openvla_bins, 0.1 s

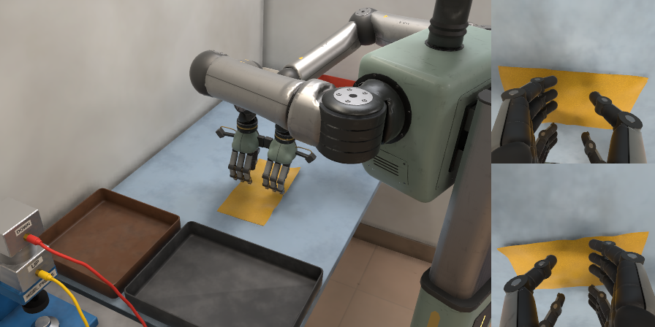R 98 50 1489, -7 81 58, -44 50 -75, 50, tips 0 -35 145, 23 33 146, 0 33 147, -23 33 147. L 5 23 1526, 1 84 55, 44 -50 75, 50, tips 0 35 145, 23 -33 146, 0 -33 146, -23 -33 147. Base. Camera 933, 0 -83 -56

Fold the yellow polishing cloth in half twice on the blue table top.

128 130 130 128 128 128 101 128 128 128 128 128 128 128 128 128 128 128 128 128 130 129 128 128 128 101 128 128 128 128 128 128 128 128 128 128 128 128 128 128 128
